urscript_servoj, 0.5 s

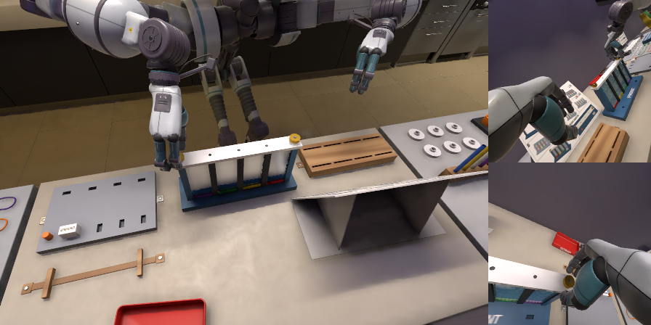R joints 15 117 31 115 79 -73 72, 698 -437 197, 1 -2 -100, 87 -49 2, 44, tips 21 26 153, 30 90 155, 5 90 154. L joints 145 67 -89 125 88 -39 21, 681 124 244, 32 -32 -89, -62 64 -45, 31, tips 21 -32 153, 30 -83 155, 6 -84 155. Torso joints 285. Camera 1136 -459 669, -57 27 -78, 40 91 2
servoj([0.2648, 2.0404, 0.5397, 2.0123, 1.3853, -1.2660, 1.2613]) # right
rq_move(161) # right
set_thumb([0.021, 0.026, 0.153]) # right
set_index([0.030, 0.090, 0.155]) # right
set_middle([0.005, 0.090, 0.154]) # right
servoj([2.5318, 1.1723, -1.5570, 2.1770, 1.5289, -0.6800, 0.3647]) # left
rq_move(188) # left
set_thumb([0.021, -0.032, 0.153]) # left
set_index([0.030, -0.083, 0.155]) # left
set_middle([0.006, -0.084, 0.155]) # left
set_torso([0.285])

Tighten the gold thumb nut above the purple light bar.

servoj([0.2798, 1.8824, 0.5731, 1.9520, 1.5761, -1.0585, 0.5694]) # right
rq_move(166) # right
set_thumb([0.021, 0.028, 0.153]) # right
set_index([0.030, 0.088, 0.155]) # right
set_middle([0.005, 0.089, 0.154]) # right
servoj([2.5327, 1.1717, -1.5569, 2.1771, 1.5281, -0.6819, 0.3658]) # left
set_middle([0.006, -0.083, 0.155]) # left
